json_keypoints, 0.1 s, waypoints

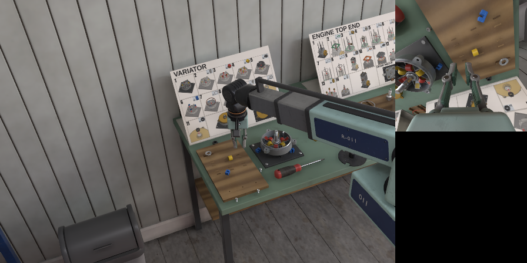R 257 -622 66, -1 0 -100, 92 -39 -1, 18. Base. Camera 714 546 1120, -20 -76 -62, -94 33 -11
{"arm": {"points": [257.3, -622.0, 185.5, 239.1, -614.5, 65.6, 274.1, -629.5, 65.4]}, "base": [0.0, 0.0, 0.000]}

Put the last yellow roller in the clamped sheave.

{"arm": {"points": [293.4, -630.0, 171.5, 274.3, -628.1, 51.5, 312.3, -630.8, 51.5]}, "base": [0.3, 0.0, 0.000]}
